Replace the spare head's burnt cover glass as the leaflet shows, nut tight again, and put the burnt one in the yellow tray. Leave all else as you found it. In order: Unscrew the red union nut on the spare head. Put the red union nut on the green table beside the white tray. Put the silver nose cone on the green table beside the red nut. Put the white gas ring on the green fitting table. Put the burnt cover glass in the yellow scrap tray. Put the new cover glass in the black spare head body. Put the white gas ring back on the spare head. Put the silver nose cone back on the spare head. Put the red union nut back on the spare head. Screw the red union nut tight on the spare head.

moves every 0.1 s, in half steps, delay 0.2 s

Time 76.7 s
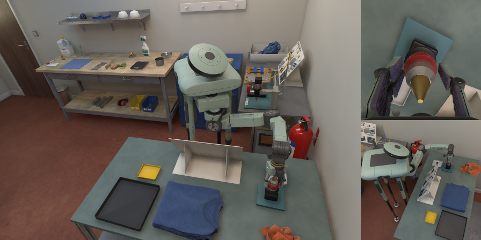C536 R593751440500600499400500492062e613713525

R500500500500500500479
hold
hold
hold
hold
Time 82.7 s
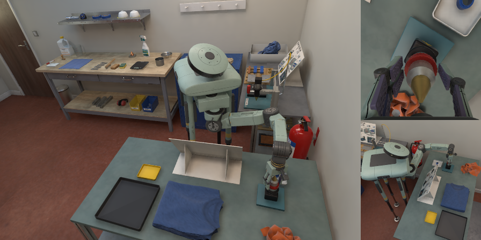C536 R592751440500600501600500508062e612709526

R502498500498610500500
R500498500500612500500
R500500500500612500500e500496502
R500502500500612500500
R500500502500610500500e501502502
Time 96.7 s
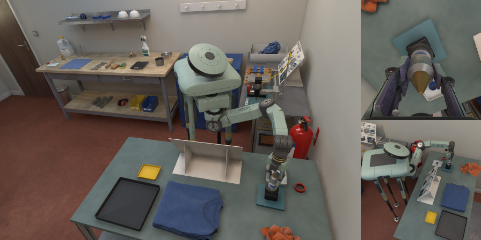C536 R593741440499600500431499572040e607694528

R520488494
R544482490
R572492484
R589514480498498500500
R589544478
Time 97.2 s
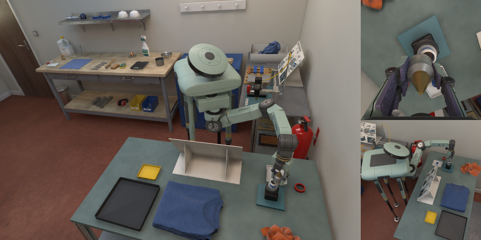C536 R599739438499600500431499573040e606694527

R583568478
R568582481
R564588482
R557590483
R551586485
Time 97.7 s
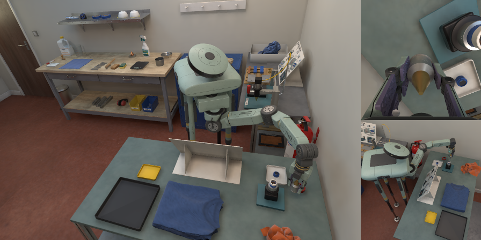C536 R620754433499600500430499572040e608703522

R535580490
R519566496
R504544499
R500528502
hold
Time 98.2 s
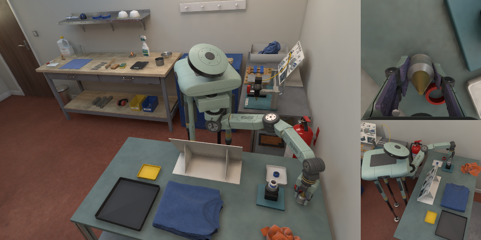C536 R629774430499600500431499572040e610715519

R500504500
hold
hold
R500502500500500500515
hold
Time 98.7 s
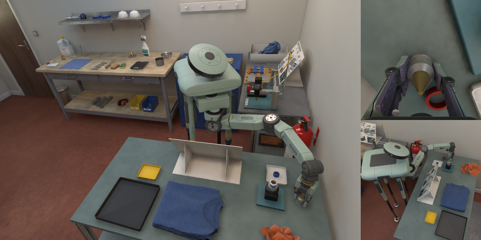C536 R629776430500600500430500572040e611716519

hold
hold
hold
hold
R500492500
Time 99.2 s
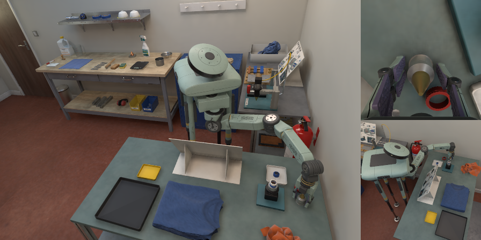C536 R629776430500600500430500572055e611716519

R500482500
R500466500
R500454500
R500442500
R498436501
R489430504500500500495
